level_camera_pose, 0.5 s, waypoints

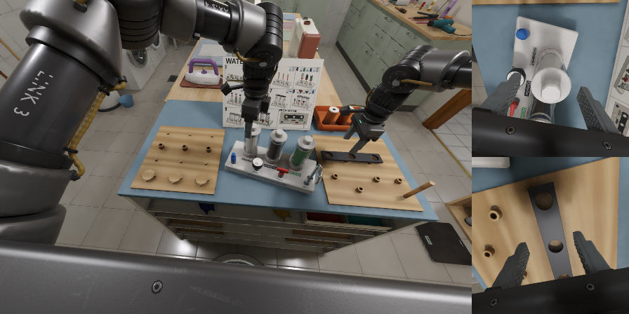R 433 484 422, 0 100 0, 8 0 100, 62. L 54 400 430, 0 100 0, 32 0 95, 79. Camera 1467, 0 80 60, 100 0 0
R608621356500600500508500600062 L514600357500600500532500595079

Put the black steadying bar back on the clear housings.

R608621355500600501508499600062 L495589351500600500532500595082
